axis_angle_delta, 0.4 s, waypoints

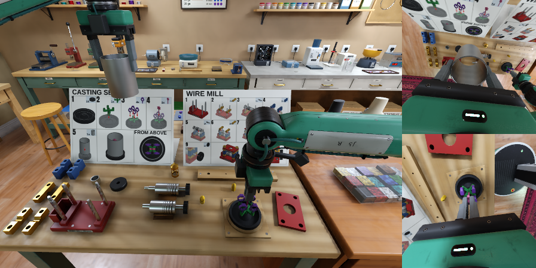R 465 -91 966, -1 0 -100, -100 -7 1, 5. L 615 272 1255, 1 0 -100, 0 -100 0, 76. Base. Camera 144 9 1367, 83 8 -55, 9 -100 0

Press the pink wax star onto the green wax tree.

right position: 0.0 0.0 -1.2; rotation: 0.24 -0.96 -0.11 0.1; gripper: 0.0
left position: 0.0 0.0 0.1; gripper: 6.5
base: 0.0 0.0 0.0
